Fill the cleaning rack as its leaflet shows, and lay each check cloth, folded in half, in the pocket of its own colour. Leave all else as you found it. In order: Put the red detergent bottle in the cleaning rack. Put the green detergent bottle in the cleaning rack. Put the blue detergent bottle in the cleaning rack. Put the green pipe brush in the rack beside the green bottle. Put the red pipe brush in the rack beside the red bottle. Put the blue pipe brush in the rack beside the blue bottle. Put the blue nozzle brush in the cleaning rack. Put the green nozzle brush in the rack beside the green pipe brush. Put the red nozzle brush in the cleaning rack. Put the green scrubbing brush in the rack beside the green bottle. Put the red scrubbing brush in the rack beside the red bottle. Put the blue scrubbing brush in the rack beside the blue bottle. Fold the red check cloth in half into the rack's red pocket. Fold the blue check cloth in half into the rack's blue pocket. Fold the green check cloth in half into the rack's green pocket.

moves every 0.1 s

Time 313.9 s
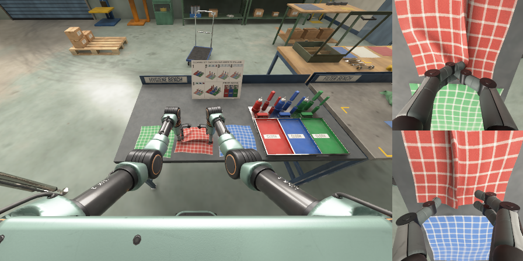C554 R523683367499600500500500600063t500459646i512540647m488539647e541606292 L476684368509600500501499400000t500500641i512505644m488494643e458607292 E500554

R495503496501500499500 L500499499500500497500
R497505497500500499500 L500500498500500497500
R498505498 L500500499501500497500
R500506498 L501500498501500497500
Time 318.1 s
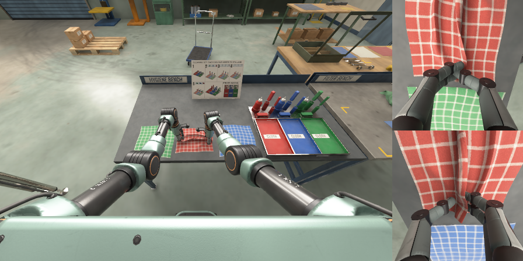C554 R521689367500600500500500600014t500484644i512515646m488515645e540603294 L476685368517598500501500400000t500499641i512504643m488494643e456608291 E500554

Ri500512502m500514502
Ri500509501m500511501
Rt500497500i500507501m500509501
Rt500497500i500506501
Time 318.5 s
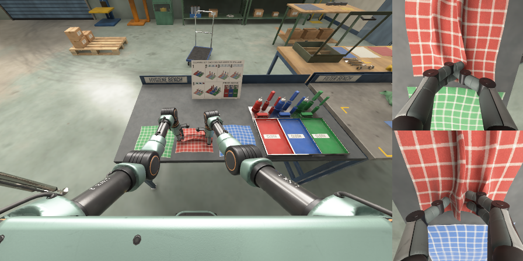C554 R521689367500600500500500600031t500476646i512523646m488525646e540603294 L476685368517598500501500400000t500499641i512504643m488494643e456608291 E500554

Ri500505501
Rt500499500m500504501
Rt500501500m500503501
hold
R501498499m500502502
Rm500501502
Ri500502500m500500501
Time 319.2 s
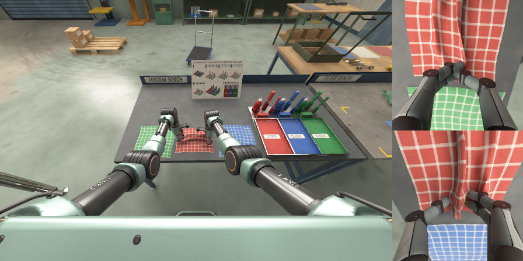C554 R521689367500600500500500600033t500476646i512526647m488525647e540603294 L476685368517598500501500400000t500499641i512504643m488494643e456608291 E500554

Ri500498500
R500498498i500497499m500500501
Ri500497500m500499500
hold
Rm500499499
Ri500499500
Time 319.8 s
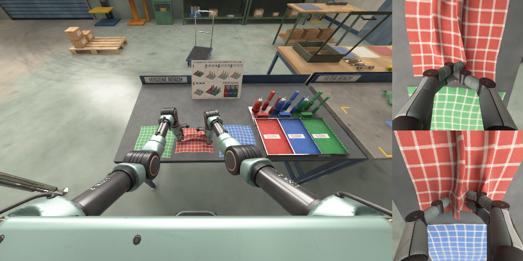C554 R521689367500600500500500600031t500476646i512523647m488523647e540603294 L476685368517598500501500400000t500498641i512504643m488494643e456608291 E500554

Rm500499499
hold
hold
R501499498
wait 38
R500499498
